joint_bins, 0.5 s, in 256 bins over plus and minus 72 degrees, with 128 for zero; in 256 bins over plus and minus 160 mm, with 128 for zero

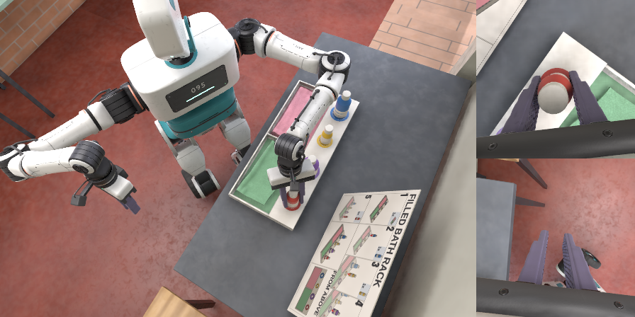R joints 134 77 -100 125 -72 109 -69, 339 -350 205, 16 -9 -98, -87 -48 -10, 22. L joints 94 28 -88 92 81 -82 48, 550 84 74, 28 -9 -96, -30 -95 0, 41. Torso joints 280. Base. Camera 764 -126 1063, -40 13 -91, 51 85 -11

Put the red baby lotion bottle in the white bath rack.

128 128 128 128 128 128 128 45 128 128 128 128 128 128 128 128 128 128 128 128
